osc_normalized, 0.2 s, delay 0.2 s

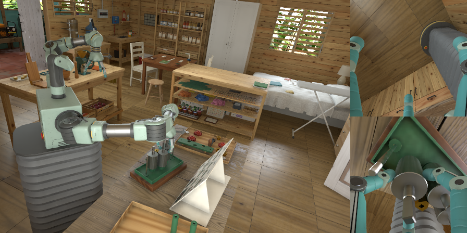R 541 -223 141, 0 0 -100, -87 -49 0, 49, tips 0 -32 146, 29 17 146, -28 16 146. L 329 439 413, 0 0 -100, 44 -90 0, 142, tips 0 82 147, 71 -41 147, -71 -41 147. Base. Camera -95 -1201 910, 51 74 -43, 85 -52 10

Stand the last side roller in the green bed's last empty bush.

[0.001, 0.002, 0.000, -0.003, -0.005, 0.000, 0.20, 0.000, -0.019, 0.001, 0.014, 0.012, 0.002, -0.019, 0.012, 0.002, -0.003, 0.001, 0.001, 0.000, 0.000, 0.000, -1.00, 0.000, 0.000, 0.000, 0.000, 0.000, 0.000, 0.000, 0.000, 0.000, 0.000, 0.000, 0.000]
